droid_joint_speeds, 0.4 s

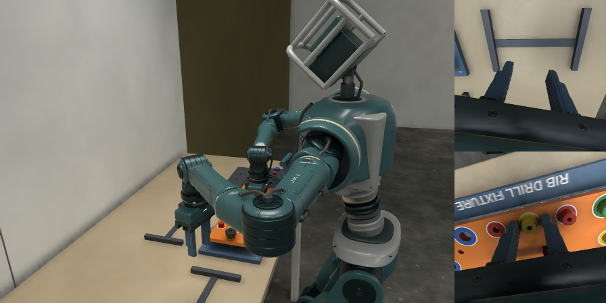R joints 77 18 -99 119 -107 85 -84, 292 -12 70, -1 0 -100, -11 99 0, 33. L joints 113 93 -114 131 -92 89 -148, 304 366 167, 0 -1 -100, 12 99 0, 47. Torso joints 428. Base. Camera -129 1049 699, 42 -84 -34, -90 -44 -4

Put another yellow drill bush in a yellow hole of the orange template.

[0.15, 0.35, 0.14, 0.21, 0.19, 0.07, -0.14, 0.70, 0.00, 0.00, 0.00, 0.00, 0.00, 0.00, 0.01, 0.58, 0.000, 0.000, 0.000, 0.000]
